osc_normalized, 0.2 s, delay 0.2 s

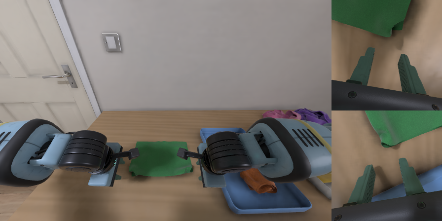R 467 -128 803, 35 1 -94, 94 -1 35, 38. L 469 168 804, 35 -1 -94, -94 2 -35, 38. Base. Head 0 32. Camera 242 0 1199, 85 0 -53, 0 -100 0

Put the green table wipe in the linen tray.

[-0.002, -0.017, 0.087, 0.049, 0.105, -0.138, 0.10, 0.109, 0.048, 0.078, -0.009, 0.112, -0.151, 0.10, 0.000, 0.000, 0.000, 0.000, 0.000]
